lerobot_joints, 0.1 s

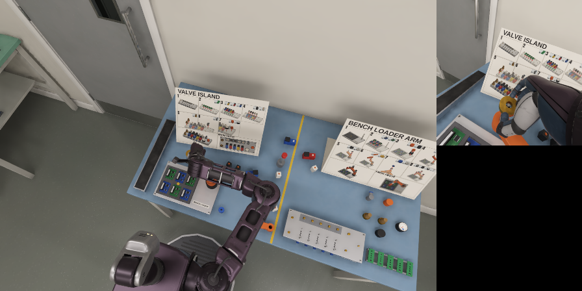R joints 82 22 -92 110 42 -68 104, 500 88 995, 0 41 -91, 100 0 0, 20, tips 14 16 91, 14 59 91, 5 37 56, -8 35 50, -18 34 46. Torso joints 700. Base. Camera 118 -193 2076, 38 15 -91, 29 -96 -3
{"j1.pos": 81.7, "j2.pos": 22.3, "j3.pos": -91.8, "j4.pos": 109.8, "j5.pos": 41.7, "j6.pos": -68.1, "j7.pos": 104.5, "grip.pos": 24, "thumb_x.pos": 13.9, "thumb_y.pos": 16.1, "thumb_z.pos": 90.7, "index_x.pos": 14.2, "index_y.pos": 59.3, "index_z.pos": 91.4, "middle_x.pos": 4.9, "middle_y.pos": 37.4, "middle_z.pos": 56.3, "ring_x.pos": -8.3, "ring_y.pos": 34.6, "ring_z.pos": 50.5, "little_x.pos": -18.4, "little_y.pos": 33.7, "little_z.pos": 45.9, "t1.pos": 699.7, "forward.pos": 0.0, "left.pos": 0.0, "turn_left.pos": 0.0}

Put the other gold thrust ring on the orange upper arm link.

{"j1.pos": 81.3, "j2.pos": 22.3, "j3.pos": -92.0, "j4.pos": 109.6, "j5.pos": 41.2, "j6.pos": -67.9, "j7.pos": 104.5, "grip.pos": 20, "thumb_x.pos": 13.5, "thumb_y.pos": 17.4, "thumb_z.pos": 89.9, "index_x.pos": 14.9, "index_y.pos": 55.3, "index_z.pos": 89.9, "middle_x.pos": 4.9, "middle_y.pos": 37.4, "middle_z.pos": 55.8, "ring_x.pos": -8.4, "ring_y.pos": 34.6, "ring_z.pos": 50.5, "little_x.pos": -18.2, "little_y.pos": 33.7, "little_z.pos": 46.1, "t1.pos": 699.6, "forward.pos": -0.2, "left.pos": 0.1, "turn_left.pos": 0.0}
